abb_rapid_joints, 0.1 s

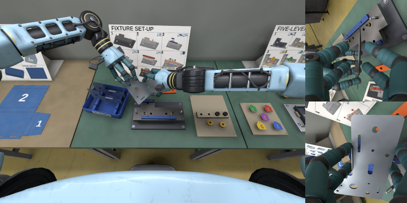R joints 90 44 -107 122 36 -33 -121, 485 15 175, 51 63 -58, -38 -43 -81, 56, tips 18 -11 133, 19 61 129, -19 61 130, -19 -13 133. L joints 100 37 -109 79 -34 83 82, 453 93 212, -46 -54 -71, 46 54 -71, 20, tips 19 18 130, 19 -18 131, -19 -17 130, -19 18 130. Torso joints 711. Base. Head 0 58. Camera 123 0 588, 52 0 -85, 0 -100 0
T_ROB_R: MoveAbsJ [90.3,44.2,-107.1,122.2,35.9,-32.8,-121.3], vmax, fine, tool0;
T_ROB_R: g_MoveTo 56.1;
T_ROB_R: Set_thumb [18.4,-11.5,133.4];
T_ROB_R: Set_index [18.6,60.9,129.3];
T_ROB_R: Set_middle [-18.6,60.6,129.8];
T_ROB_R: Set_ring [-18.6,-12.7,133.3];
T_ROB_L: MoveAbsJ [100.2,37.3,-109.2,79.3,-34.1,82.6,81.7], vmax, fine, tool0;
T_ROB_L: g_MoveTo 19.8;
T_ROB_L: Set_thumb [18.6,18.3,130.3];
T_ROB_L: Set_index [18.6,-17.7,130.6];
T_ROB_L: Set_middle [-18.6,-16.9,130.5];
T_ROB_L: Set_ring [-18.6,17.7,130.3];
Set_torso [710.5];
Set_base [0.0,0.0,0.0];
Set_head [0.1,58.2];

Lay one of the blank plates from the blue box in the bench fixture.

T_ROB_R: MoveAbsJ [90.5,44.2,-107.0,122.3,36.0,-32.9,-121.3], vmax, fine, tool0;
T_ROB_R: g_MoveTo 41.6;
T_ROB_R: Set_thumb [18.4,2.1,128.1];
T_ROB_R: Set_index [18.6,41.6,132.3];
T_ROB_R: Set_middle [-18.6,43.7,132.6];
T_ROB_R: Set_ring [-18.6,-3.6,130.0];
T_ROB_L: MoveAbsJ [100.2,37.2,-109.1,79.2,-34.1,82.6,81.7], vmax, fine, tool0;
T_ROB_L: g_MoveTo 24.9;
T_ROB_L: Set_thumb [18.6,20.5,131.4];
T_ROB_L: Set_index [18.6,-21.2,131.2];
T_ROB_L: Set_middle [-18.6,-20.0,131.5];
T_ROB_L: Set_ring [-18.6,20.6,131.4];
Set_base [-0.1,-0.1,0.0];
